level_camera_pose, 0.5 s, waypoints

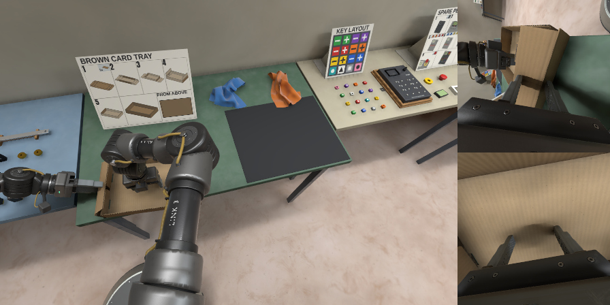R -275 811 286, 0 100 0, 97 0 24, 80. L -439 760 263, 84 53 13, -53 85 -8, 47. Base. Camera 1606, 4 88 48, 100 -4 0
R431703322500600500597500524080 L390690316584553513447585492047 B500500500

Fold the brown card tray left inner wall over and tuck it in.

R431704322500600500597500524080 L395688318569572511429569489047
